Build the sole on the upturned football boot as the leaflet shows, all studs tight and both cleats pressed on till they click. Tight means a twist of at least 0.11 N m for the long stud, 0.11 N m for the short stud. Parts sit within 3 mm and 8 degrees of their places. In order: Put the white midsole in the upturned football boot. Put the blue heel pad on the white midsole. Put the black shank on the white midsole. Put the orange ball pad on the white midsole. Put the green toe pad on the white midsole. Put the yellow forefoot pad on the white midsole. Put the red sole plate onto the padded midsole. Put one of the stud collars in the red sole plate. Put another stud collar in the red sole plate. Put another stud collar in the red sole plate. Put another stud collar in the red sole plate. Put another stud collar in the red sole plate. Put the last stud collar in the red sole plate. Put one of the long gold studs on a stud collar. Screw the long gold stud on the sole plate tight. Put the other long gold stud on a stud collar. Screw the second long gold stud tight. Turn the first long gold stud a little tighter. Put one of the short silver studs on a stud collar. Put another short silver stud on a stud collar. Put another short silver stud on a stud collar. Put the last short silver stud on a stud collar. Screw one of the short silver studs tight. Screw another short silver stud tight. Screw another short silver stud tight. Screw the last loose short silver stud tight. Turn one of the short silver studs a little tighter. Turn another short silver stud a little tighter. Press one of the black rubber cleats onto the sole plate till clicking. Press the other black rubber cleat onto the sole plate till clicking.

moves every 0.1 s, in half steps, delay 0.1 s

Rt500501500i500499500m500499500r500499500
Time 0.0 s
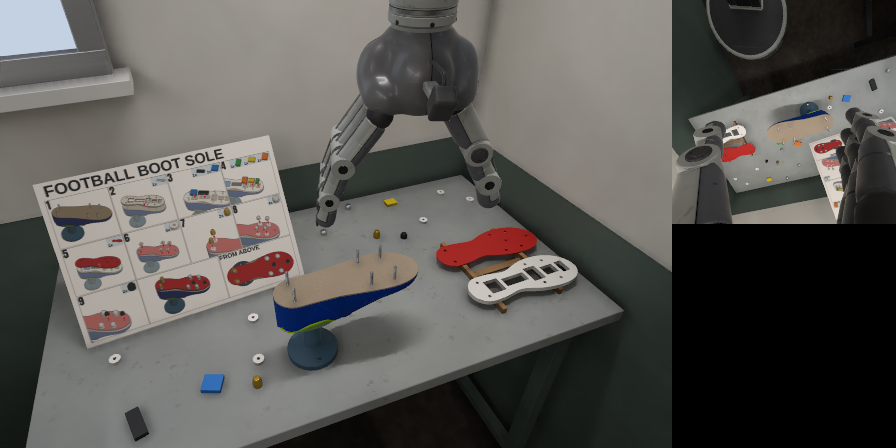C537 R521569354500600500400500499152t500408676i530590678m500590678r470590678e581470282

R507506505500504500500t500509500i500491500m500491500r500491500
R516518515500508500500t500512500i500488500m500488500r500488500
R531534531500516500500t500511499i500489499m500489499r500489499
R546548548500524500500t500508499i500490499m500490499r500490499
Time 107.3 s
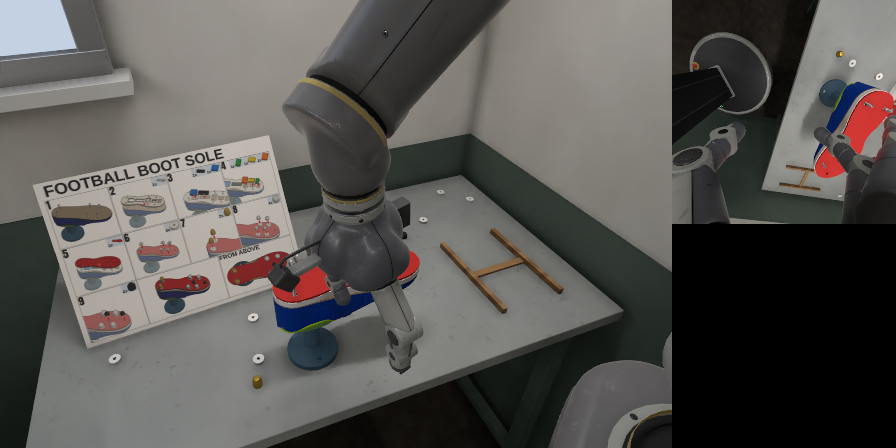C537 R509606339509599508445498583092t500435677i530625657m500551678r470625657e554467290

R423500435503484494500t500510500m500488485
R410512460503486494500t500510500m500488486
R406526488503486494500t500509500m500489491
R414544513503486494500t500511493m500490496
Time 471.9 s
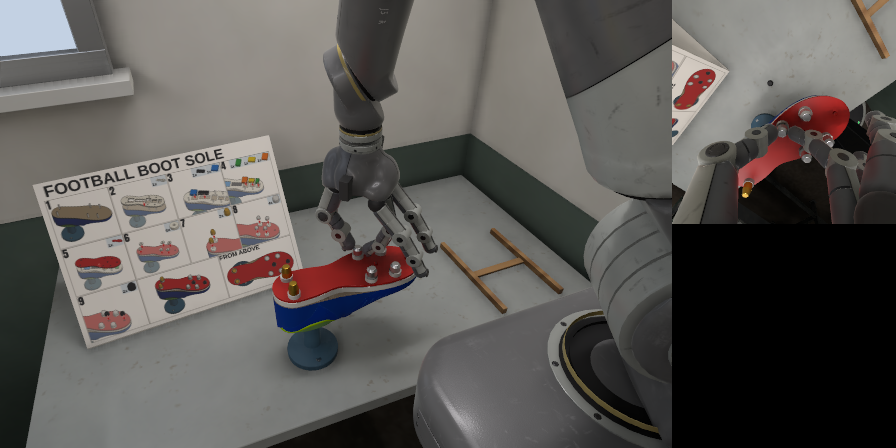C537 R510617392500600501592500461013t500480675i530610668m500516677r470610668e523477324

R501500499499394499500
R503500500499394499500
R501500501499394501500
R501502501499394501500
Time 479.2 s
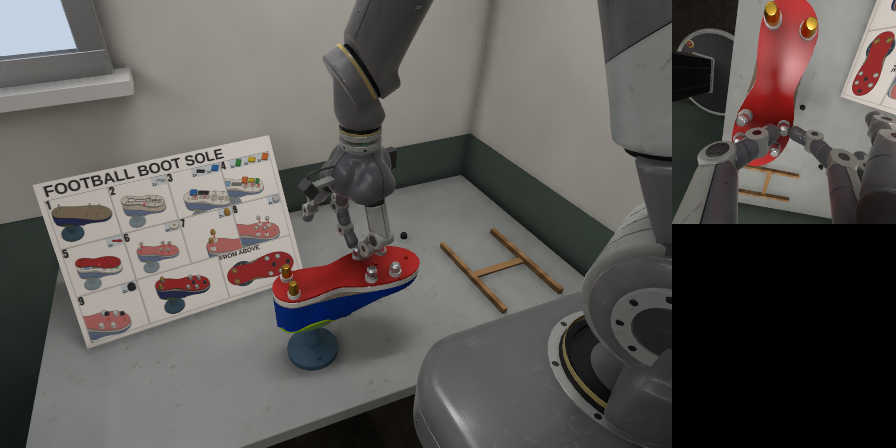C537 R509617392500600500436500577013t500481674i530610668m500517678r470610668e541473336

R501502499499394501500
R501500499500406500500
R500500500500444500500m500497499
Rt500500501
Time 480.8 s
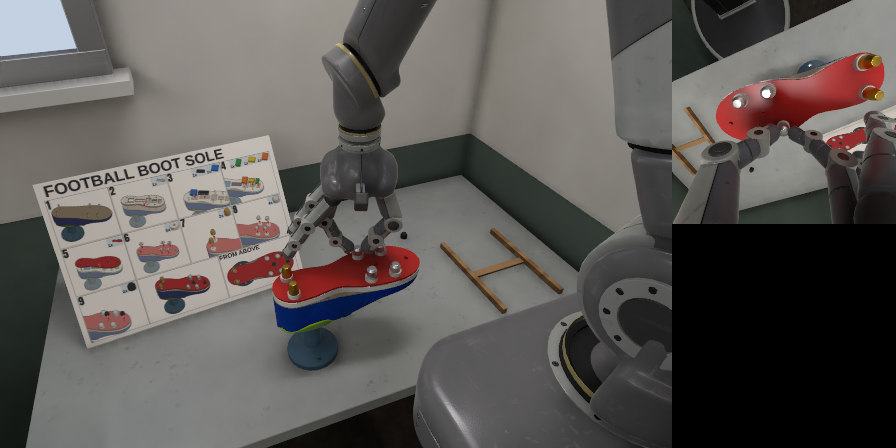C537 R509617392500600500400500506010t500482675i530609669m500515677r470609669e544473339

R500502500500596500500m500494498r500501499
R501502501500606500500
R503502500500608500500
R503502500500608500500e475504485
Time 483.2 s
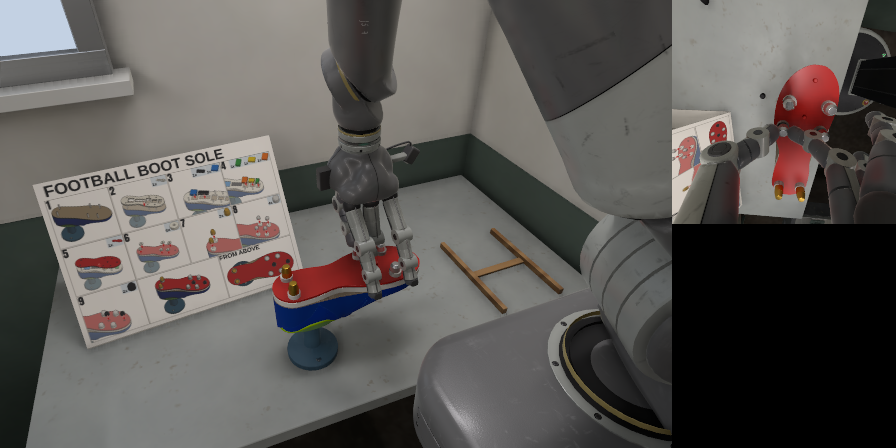C537 R509617392500600500542500409010t500482675i530610668m500515678r470610668e514481319

hold
hold
hold
R500500500
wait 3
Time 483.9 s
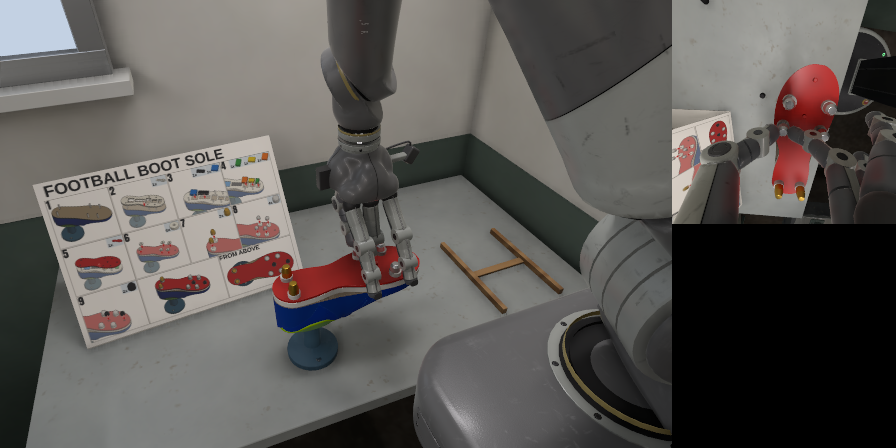C537 R509617392500600500542500409010t500482675i530610668m500515678r470610668e514481319

R503502500500480500500
R503504500500458500500t500502499m500498499
R503504500500430500500t500499500m500501500
R503502500500406500500t500498500m500502500
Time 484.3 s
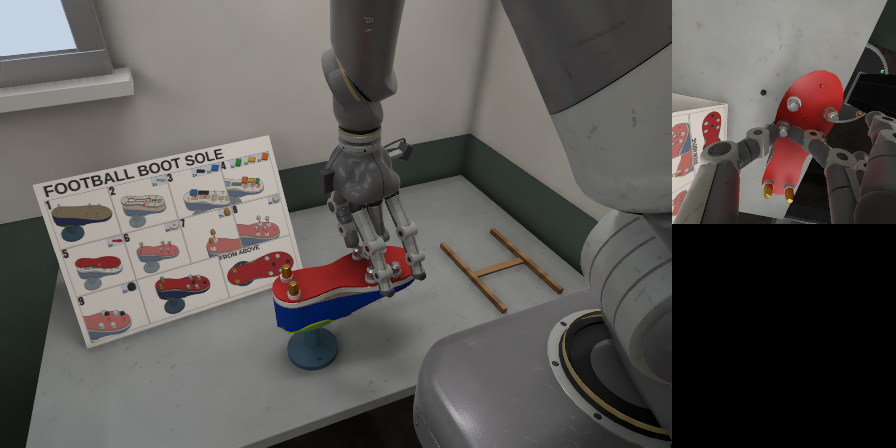C537 R509617392500600500556500417010t500482675i530610668m500515678r470610668e516480320

R503502500500394500500
R501502499500392500500
R500500500500394500500
R500498500500394500500
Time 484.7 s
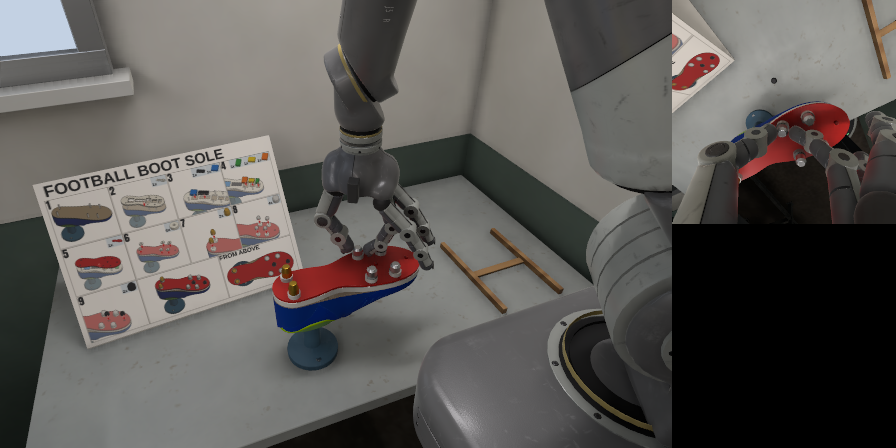C537 R510617392500600500599500489015t500479676i530610668m500517678r470610668e525476326

R501498501500394500500
R501500501500394500500
R500500503500394500500
R499500501500396500500t500502499
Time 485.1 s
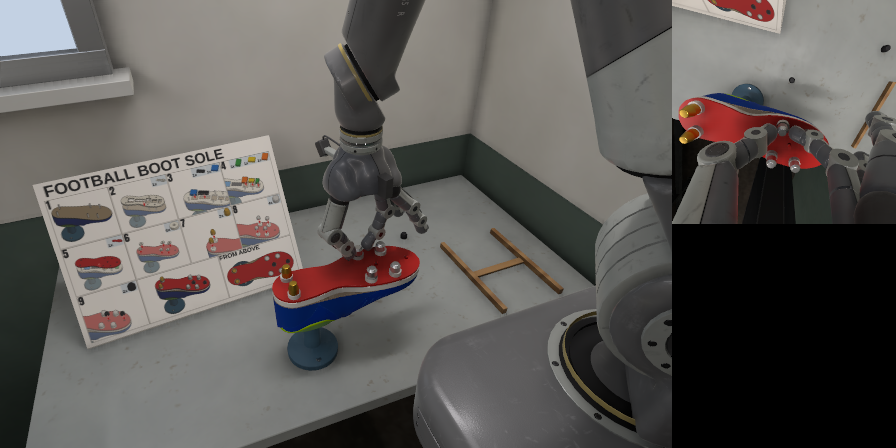C537 R510617392500600501576500565015t500479676i530610668m500517678r470610668e532474330

R500500500500396500500
R501500499500394500500
R500500500500394500500
R500500500499394499500t500501500
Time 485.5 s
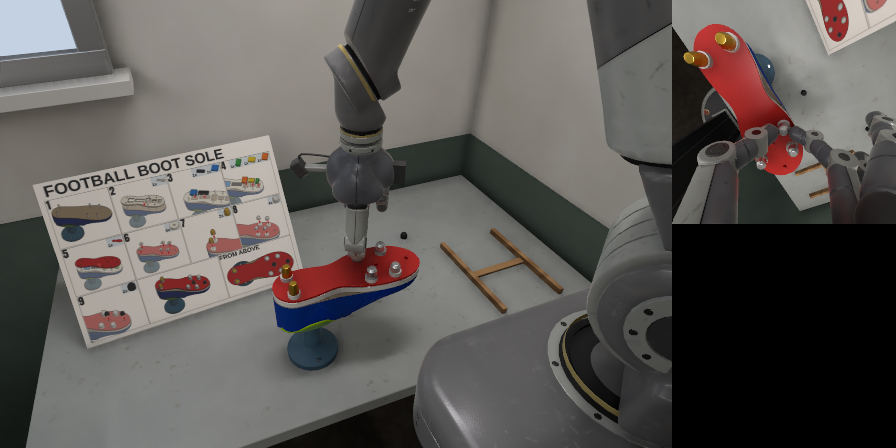C537 R510617392500600501504499600014t500480675i530610668m500517678r470610668e537473333

R500500500499394499500t500500501
R500500500500394500500
R499500499500394500500
R499500499500394500500
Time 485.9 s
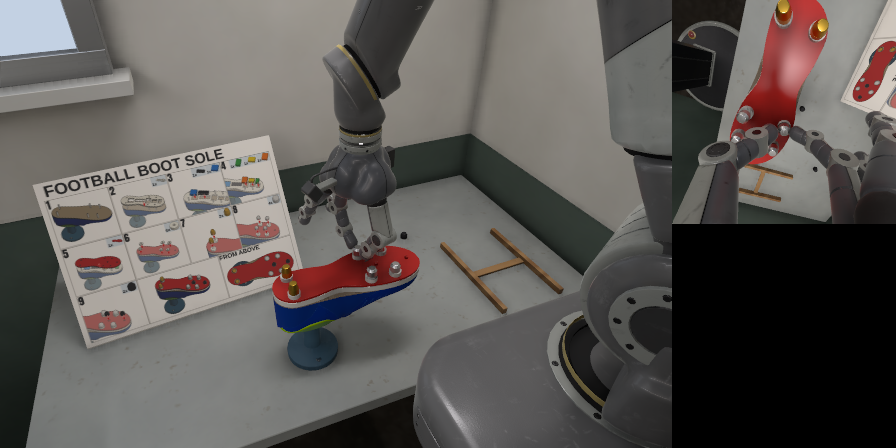C537 R509617392500600500438500578014t500480675i530610668m500517678r470610668e541473336

R499500499499394501500t500501500
R501500499500402500500m500498500
R501500499500440500500
hold
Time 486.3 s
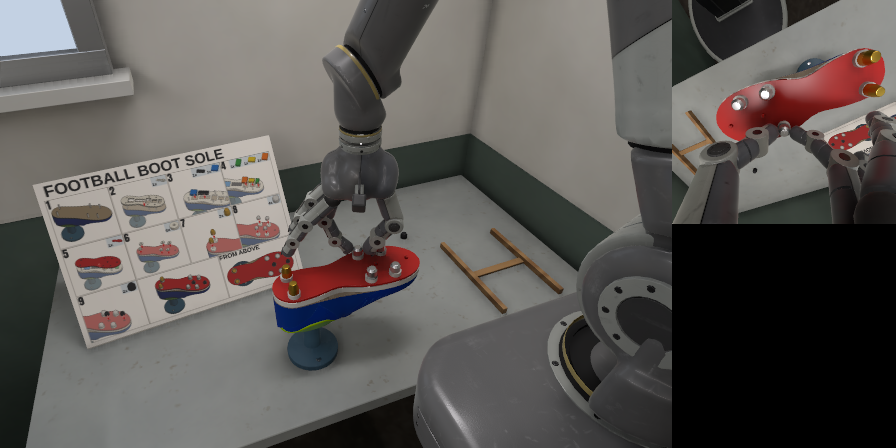C537 R509617392500600500400500505014t500480676i530610668m500518678r470610668e545472339

R500500500
Rm500497499
Rt500504500i500515489m500499499r500515489
R500500500500500500500m500499500
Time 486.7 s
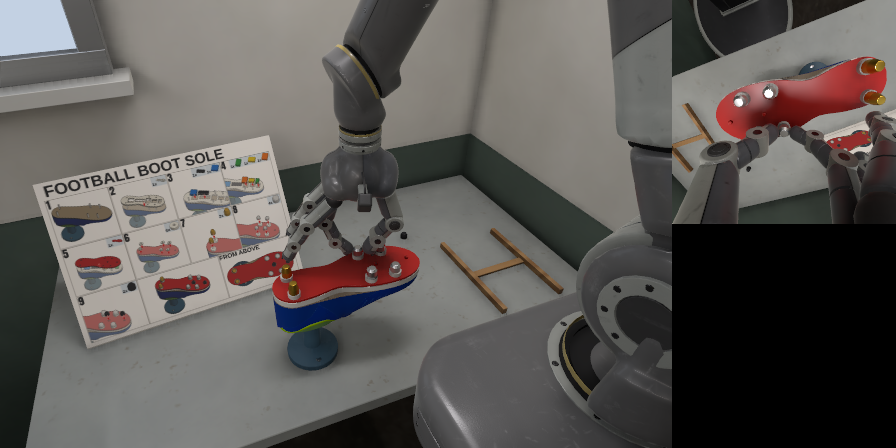C537 R509617392500600500400500502014t500481676i530610668m500518678r470610668e545472339

Rt500499500
R500500500500502500500t500502499i500501499m500493498r500501499
R500502500500506500500t500506497i500494505m500487495r500496504
R501502501500518500500t500509496i500493506m500484493r500492507
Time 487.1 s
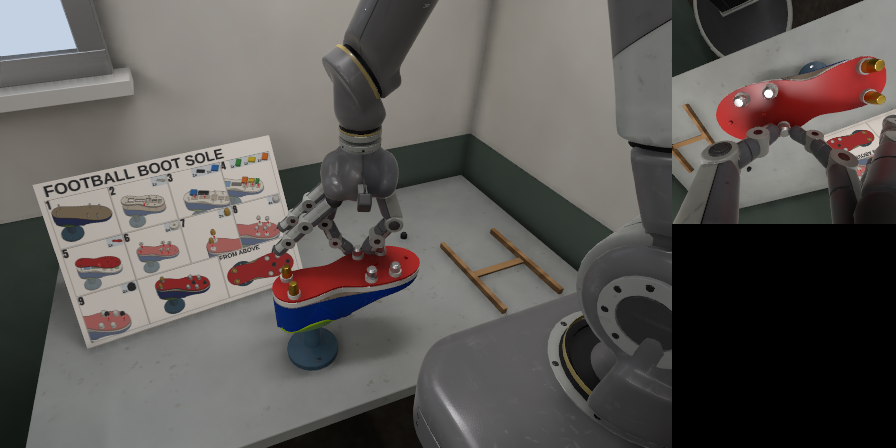C537 R509617392500600500400500502013t500481676i530624658m500518678r470624658e545472339

R503500500500536500500i500492506m500486494r500492506e488500492
R503500500500566500500i500492506m500486495r500490508
R501500501500592500500i500492506r500492506
R501500501500604500500i500492505r500492505
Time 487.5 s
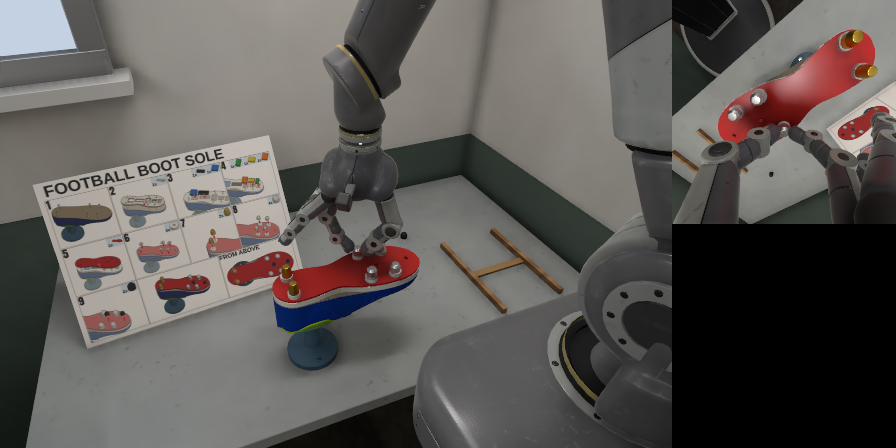C537 R509617392500600500408500540010t500483675i530614666m500516677r470614666e543472338

R501500501500608500500i500492505r500496503
R501500501500608500500i500492505
R501500501500606500500i500492505r500497502
R501500501500606500500i500493504r500499501
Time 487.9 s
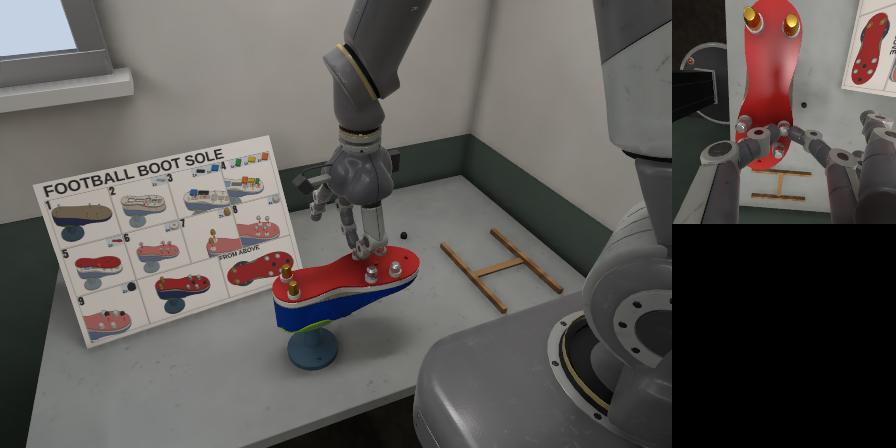C537 R509617392500600500458500591010t500483675i530605671m500515677r470609670e540473336

R503500500500606500500
R503500500500606500500
R503502500500606500500t500507498m500491496r500503498
R503502500500606500500t500504499i500501499m500495498r500505496
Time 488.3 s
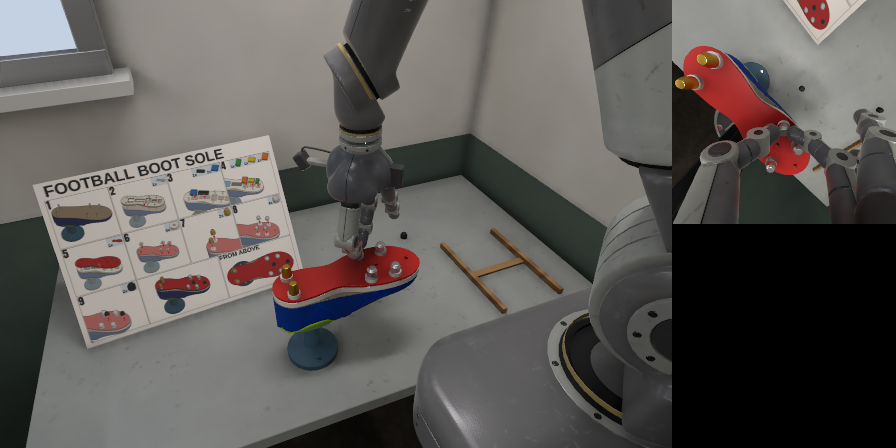C537 R509617392499600500547500588009t500482675i530599675m500514677r470606672e536473333

R501502499500606500500i500505497r500507495e470508479
R501502499500606500500i500508495m500496499r500508494
R501502499500606497500i500508495r500509493
R501502499499606499500
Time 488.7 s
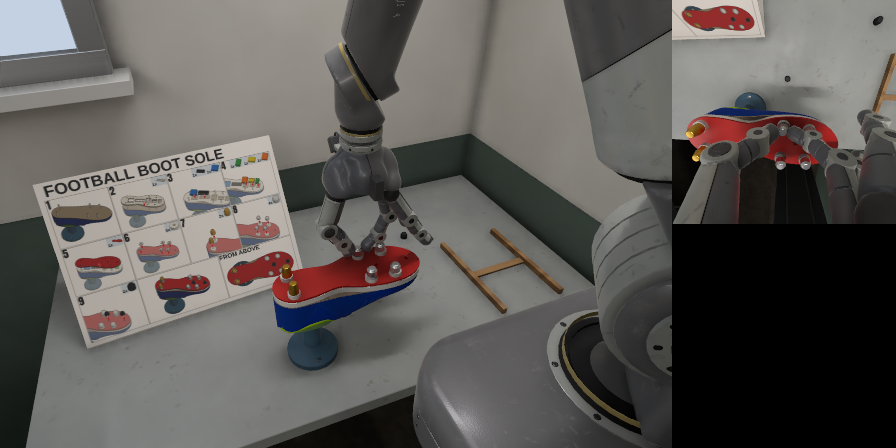C537 R509617392499600500596501526010t500481676i530604672m500515677r470608670e530475329

R501502499500606500500i500504497r500508494
R501502499501608499500m500495498
R501502499501608499500i500502499
R501502499500606500500
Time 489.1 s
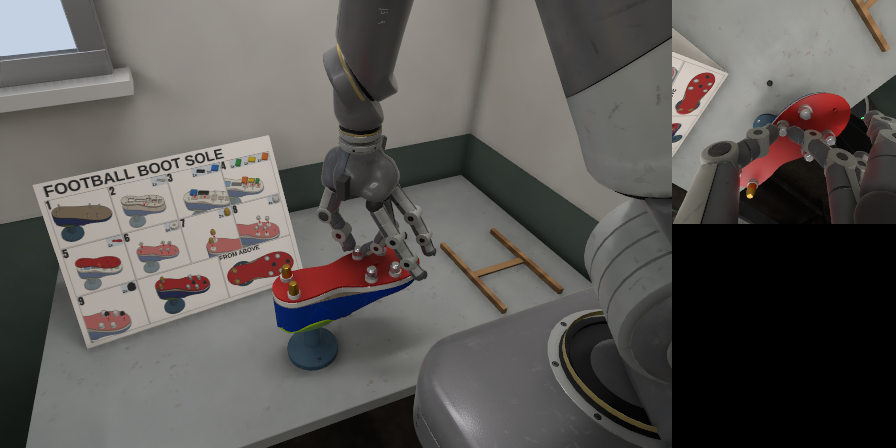C537 R509617392500600500585500447010t500481676i530609668m500515678r470612668e523477324

R501502499500598500500i500501500
R501502499499560499500
R501502499499520499500
hold
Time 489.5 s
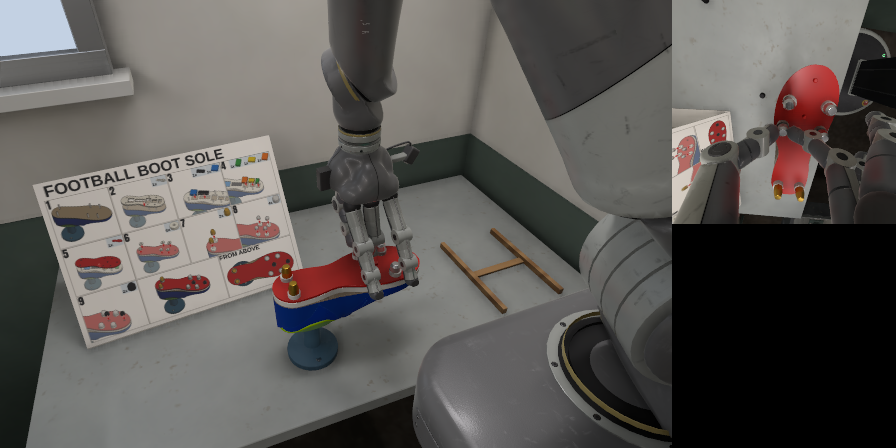C537 R509617392500600500542500409010t500481676i530610668m500514677r470612667e515481319

R501502499
R500500500500500500500
hold
hold
hold
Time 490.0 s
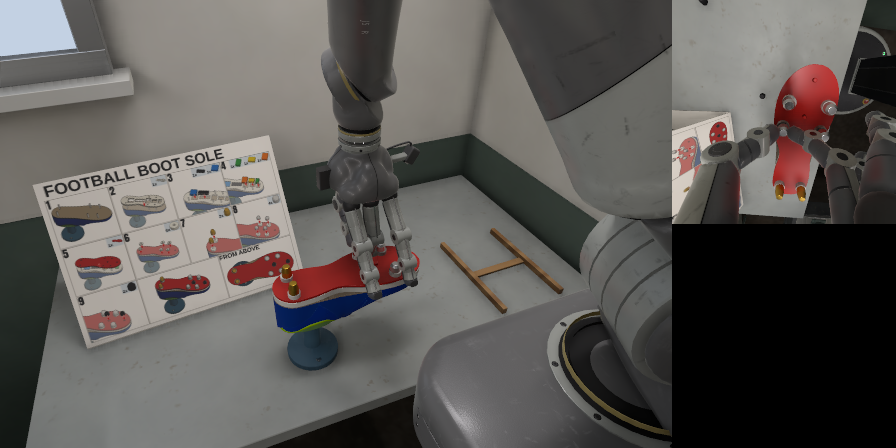C537 R509617392500600500542500409010t500482675i530610668m500515677r470612667e515481319

R500500500
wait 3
R500500500500496500500r500505496
R503502500500480500500t500502499m500498499r500502499
R503504500500458500500t500499500m500501500r500501500
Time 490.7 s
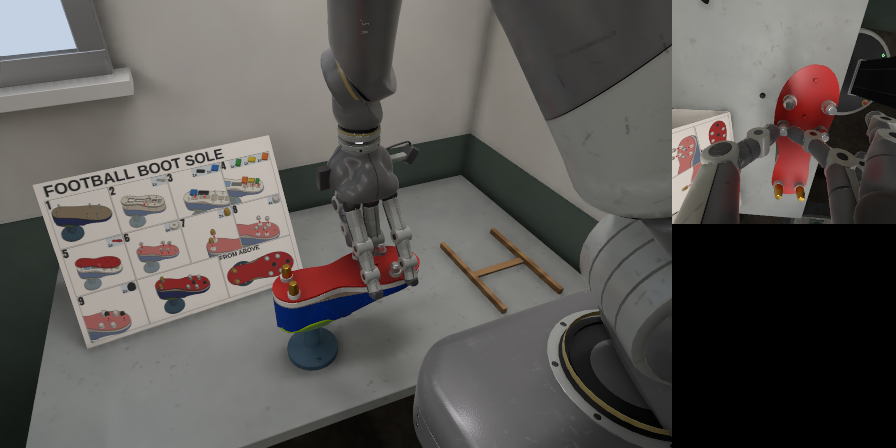C537 R509617392500600500545500410010t500482675i530610668m500515677r470613667e515481319

R503504500500430500500t500498500m500502500
R503502500500406500500r500499501
R503502500500394500500
R500500500500394500500
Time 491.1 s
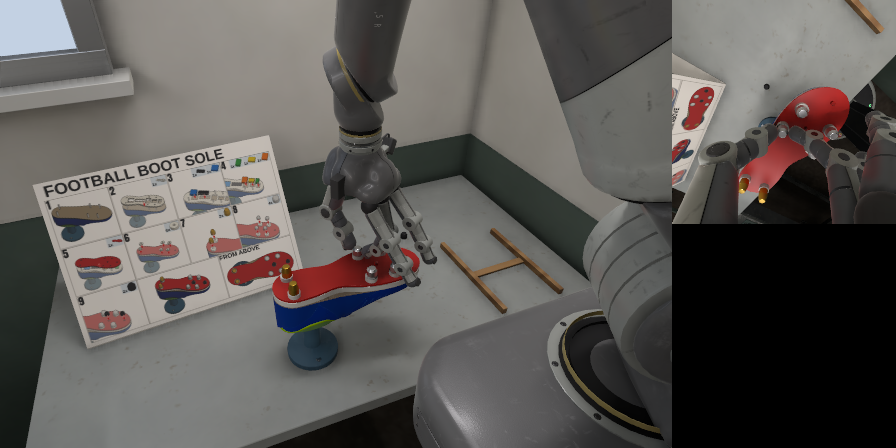C537 R510617392500600500587500450014t500479676i530610668m500517678r470612667e521478323

R500500500500394500500
R500500500500394500500
R500500500500394500500
R501500501500394500500
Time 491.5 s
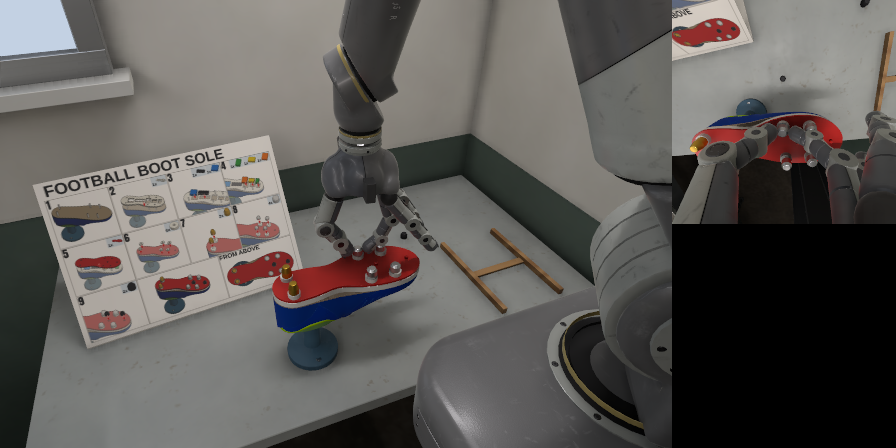C537 R509617392500600501596500530014t500479676i530610668m500516677r470612667e529475328

R501500501500394500500
R501500501499394499500t500502499
R500500500499394499500
R499500501499396501500
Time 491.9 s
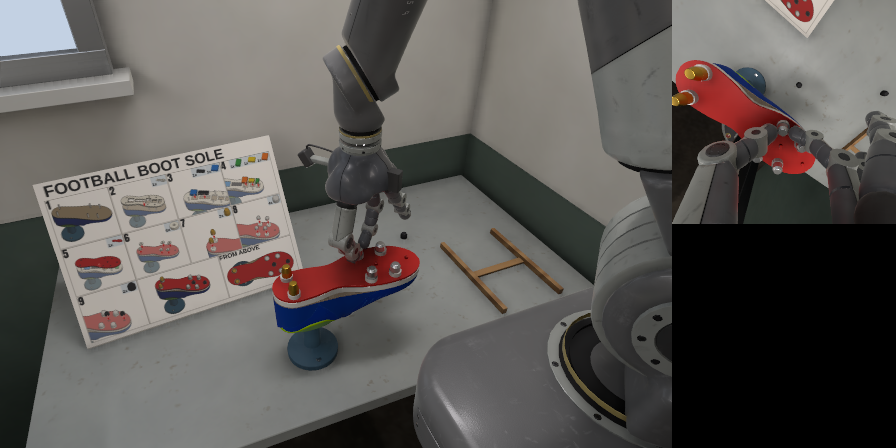C537 R510617392500600501543499590014t500479676i530610668m500517677r470612667e535474332

R499498501499396501500
R499498501500394500500
R500500500500394500500
R500500500500394500500
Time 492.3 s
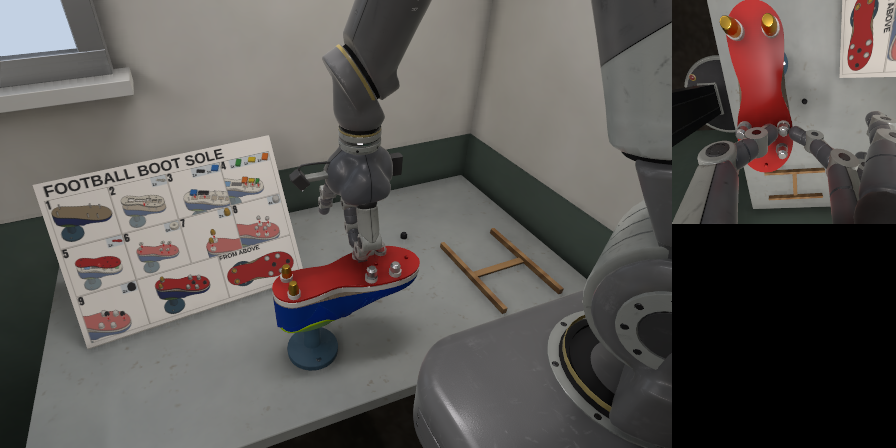C537 R509617392500600500474500597014t500480675i530610668m500517677r470612667e539473335

R500500500500394500500t500501500
R500500497500394500500
R500500497500394500500
R499500499499402499500t500500501
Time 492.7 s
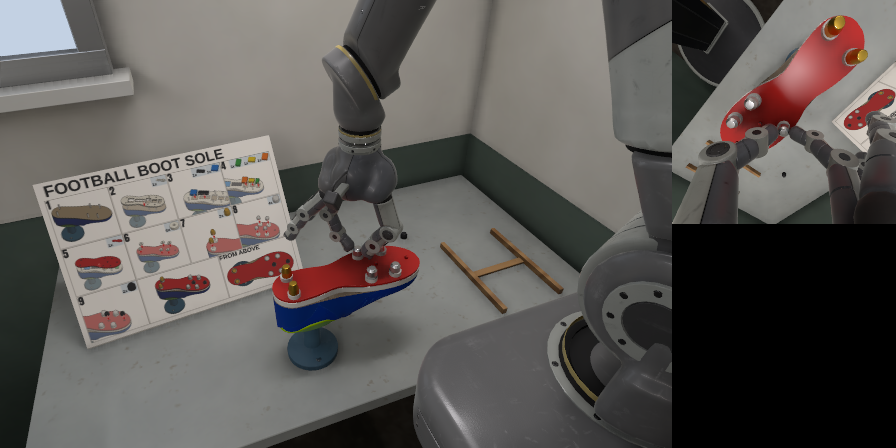C537 R509617392500600500407500538014t500480675i530610668m500517678r470612667e543473338

R500500500499440499500t500499500
R500500500
hold
hold
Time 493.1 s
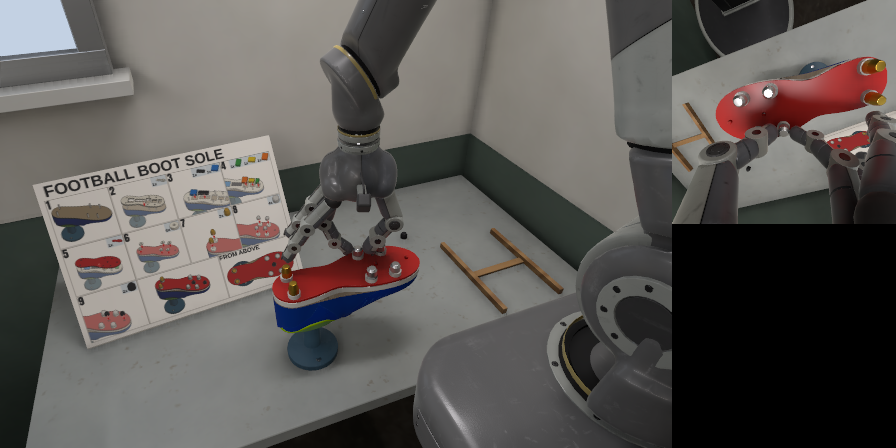C537 R509617392500600500400500501015t500480675i530610668m500518678r470612667e545473339

Rt500503500i500514489m500497500r500512490
Rm500496501
Rt500503501m500501501
Rt500501500m500497499
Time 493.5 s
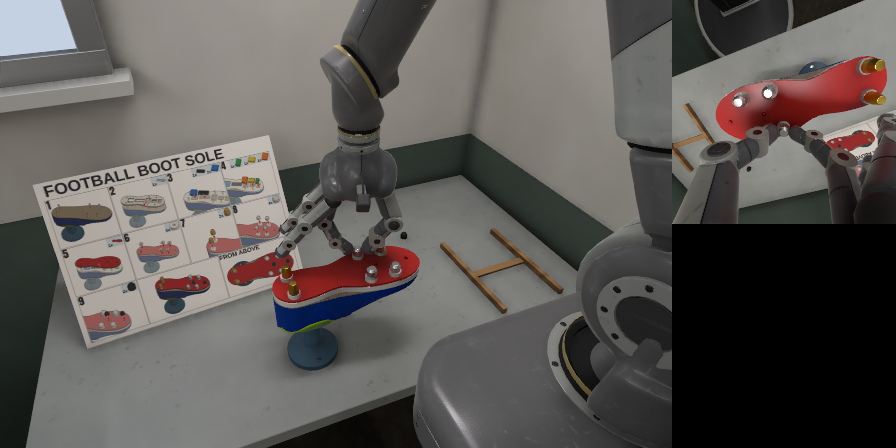C537 R509617392500600500400500502013t500481676i530622659m500517679r470622659e545473339

Rt500504498i500498502m500491496r500498501
Rt500507497i500492506m500486494r500493506
Rt500508497m500485494r500492506
Rt500508497i500492506r500492506
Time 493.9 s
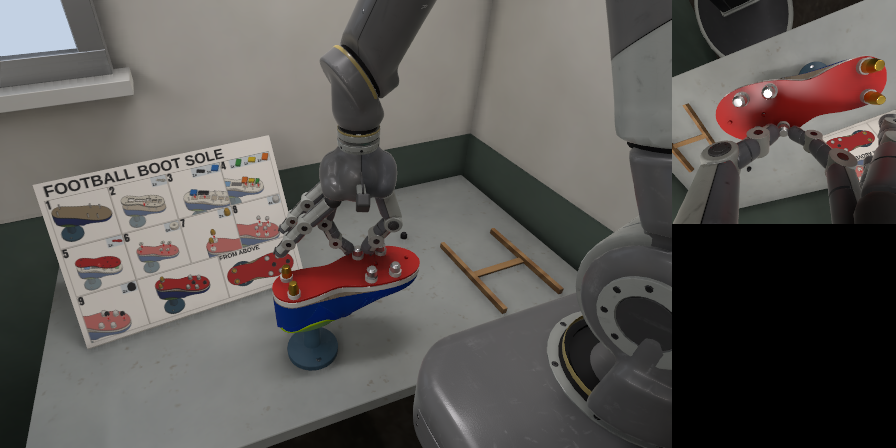C537 R509617392500600500400500502010t500482675i530619662m500515678r470620661e545473339

R500500500500506500500i500492505r500492506
R500500500500518500500i500492505r500492505
R503500500500534500500i500492505r500492505e490500492
R503502500500566500500i500492505r500492505
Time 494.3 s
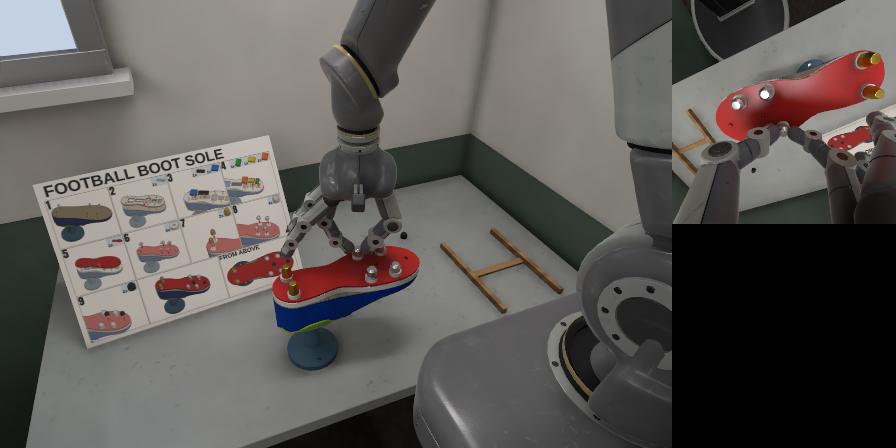C537 R509617392500600500401500512009t500482675i530609668m500515677r470610668e545473339

R503502500500594500500i500493504r500492505
R501500501500606500500i500493504r500492505
R503500500500608500500i500493504r500493504
R503502500500606500500t500506498m500489496
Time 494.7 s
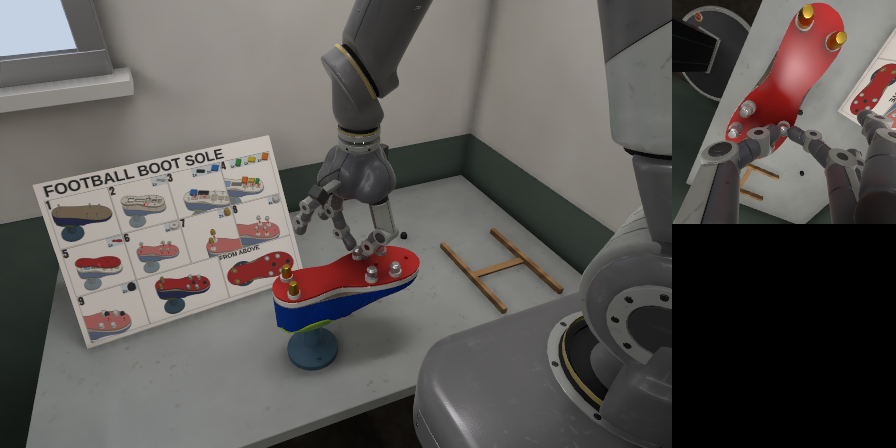C537 R509617392500600500432500573009t500482675i530601673m500515677r470600674e542473337

R503502500500606500500t500503499i500499501m500494498r500500499
R503500500500606500500i500506497r500506497
R503500500500606500500i500509496r500509495
R503502500500608500500i500509495r500509495
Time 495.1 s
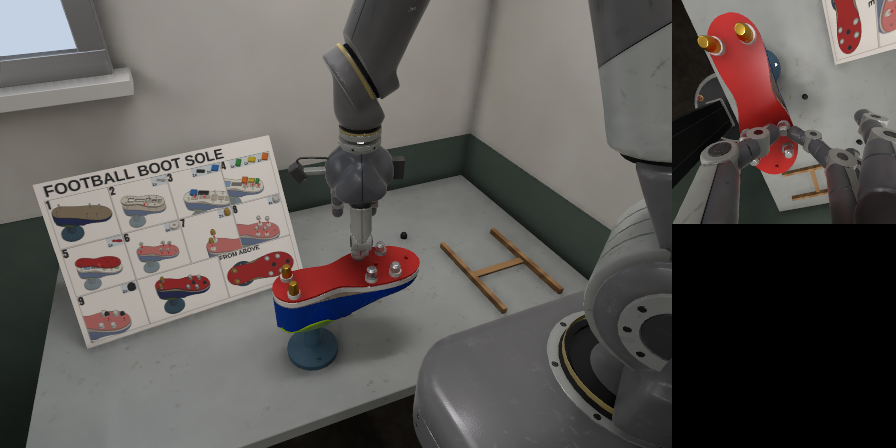C537 R509617392500600500507500600010t500482675i530601673m500515678r470602673e538473335

R503502500501608499500e473504482
R501502501501606499500i500503498r500504497
R500502500500606500500i500502498
R500502500500606500500i500502499r500502499
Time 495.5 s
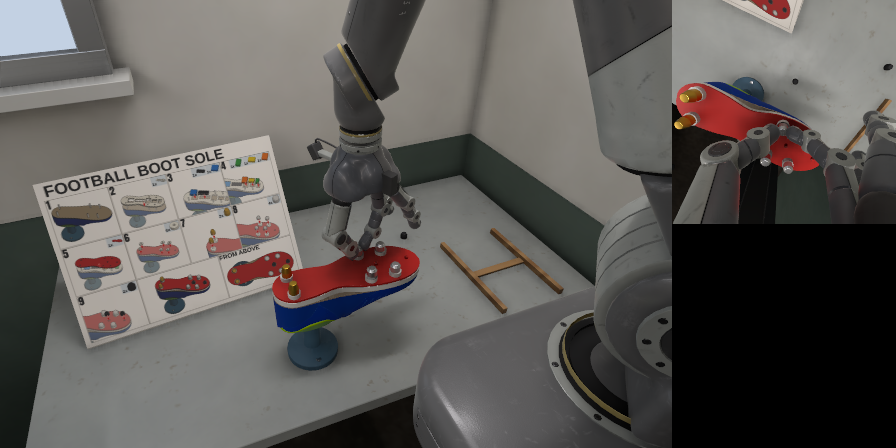C537 R510617392500600500578500562008t500482675i530608669m500513677r470608669e533474331

R500502500501606499500
R500502500501606499500
R500504500500606500500
R500504500500606500500
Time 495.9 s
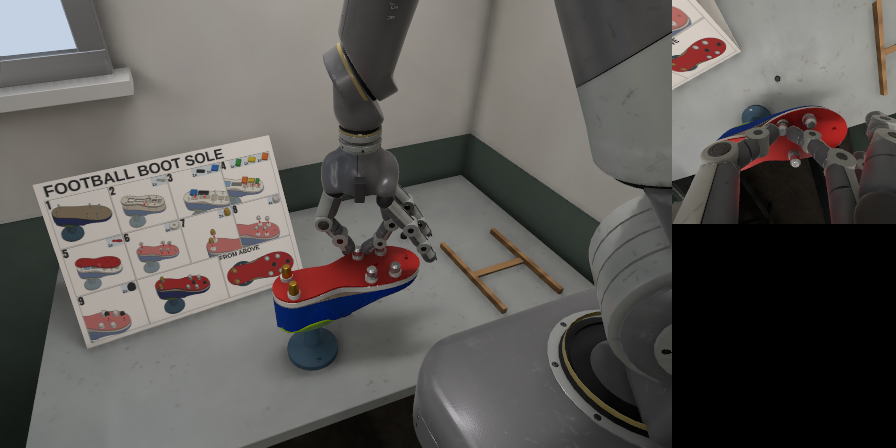C537 R509617392500600500599500485009t500482675i530610668m500513677r470610668e528475327

R500502500501606499500e455518474
R500504500501606499500
R500504500500598500500
R501502501500560500500
